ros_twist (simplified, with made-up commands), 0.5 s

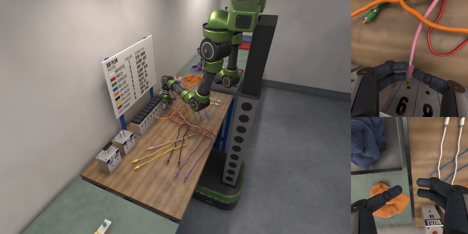R 299 -422 173, -10 0 -99, 0 100 0, 26, tips 0 -22 130, 12 21 131, -12 21 131. L 466 24 41, -2 -27 -96, 5 96 -27, 8, tips 0 13 128, 12 -12 130, -12 -12 131. Base. Camera -145 1180 969, 34 -71 -62, -91 -41 -3

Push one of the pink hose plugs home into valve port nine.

right_twist: {linear: {x: 0.000, y: 0.000, z: 0.000}, angular: {x: 0.00, y: 0.00, z: 0.00}}
right_gripper: {position: 0.027}
right_thumb: {thumb_x: 0.000, thumb_y: 0.000, thumb_z: 0.000}
right_index: {index_x: 0.000, index_y: 0.000, index_z: 0.000}
right_middle: {middle_x: 0.000, middle_y: 0.000, middle_z: 0.000}
left_twist: {linear: {x: 0.034, y: -0.002, z: -0.011}, angular: {x: 0.00, y: 0.00, z: 0.03}}
left_gripper: {position: 0.000}
left_thumb: {thumb_x: 0.000, thumb_y: 0.000, thumb_z: 0.000}
left_index: {index_x: 0.000, index_y: 0.000, index_z: 0.000}
left_middle: {middle_x: 0.000, middle_y: 0.000, middle_z: 0.000}
cmd_vel: {linear: {x: 0.000, y: 0.000}, angular: {z: 0.000}}
